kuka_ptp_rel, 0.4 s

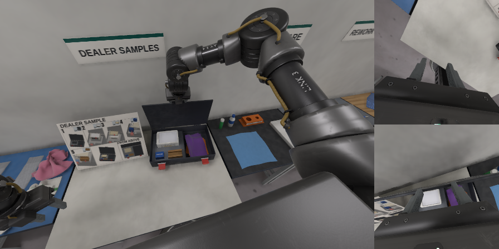R joints 109 12 -117 91 -65 -14 -2, 667 -140 343, 54 -9 -84, -17 -99 0, 70. L joints 115 66 -129 142 -72 -6 1, 320 390 257, 0 0 -100, 34 -94 0, 50. Torso joints 873. Base. Head -17 48. Camera 125 -24 767, 64 -20 -75, -29 -96 0

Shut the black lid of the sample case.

R: PTP_REL {A1 -1.08, A2 -1.22, A3 0.00, A4 17.65, A5 -4.90, A6 -5.61, A7 18.44}
R: GRIP(63.9)
L: PTP_REL {A1 -0.06, A2 -0.12, A3 0.01, A4 -0.02, A5 0.04, A6 -0.02, A7 0.09}
